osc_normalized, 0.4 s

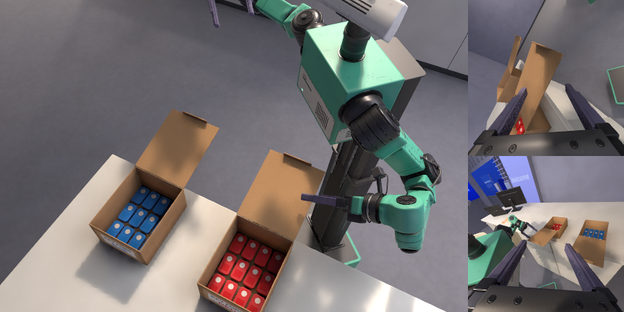R 320 -148 401, 9 91 -41, 91 -24 -33, 80. L 228 262 122, 57 -64 -51, -73 -12 -67, 80. Camera 565 672 1017, -16 -55 -82, -96 29 -1

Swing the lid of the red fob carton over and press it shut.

[0.002, -0.003, -0.001, 0.000, 0.000, 0.000, -1.00, 0.185, -0.150, 0.072, -0.088, 0.100, 0.135, -1.00]
